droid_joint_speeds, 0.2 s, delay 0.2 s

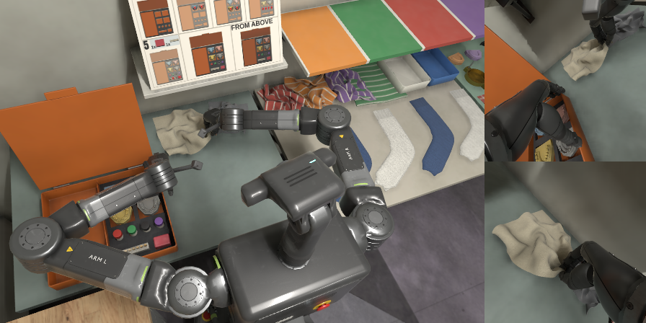R joints 90 18 -98 82 -129 59 -114, 603 -4 854, 4 1 -100, 98 21 4, 0, tips 15 42 123, 21 55 125, 4 55 124, -13 50 121, -28 53 109. L joints 106 58 -108 130 53 -71 81, 439 201 912, 0 0 -100, -100 0 0, 96, tips 15 12 123, 21 -104 125, 4 -106 125, -12 -107 122, -28 -103 103. Torso joints 251. Base. Camera -114 215 1901, 46 -23 -86, -34 -94 7

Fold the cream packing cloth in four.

[0.03, 0.26, -0.01, 0.23, 0.06, -0.07, -0.14, 1.00, 0.000, 0.000, 0.000, 0.000, 0.000, 0.000, 0.000, 0.000, 0.000, 0.000, 0.000, 0.000, 0.000, 0.000, 0.000, 0.00, 0.00, 0.00, 0.00, 0.00, 0.00, 0.00, 0.00, 0.000, 0.000, 0.000, 0.000, 0.000, 0.000, 0.000, 0.000, 0.000, 0.000, 0.000, 0.000, 0.000, 0.000, 0.000, 0.000, 0.000, 0.000, 0.00]
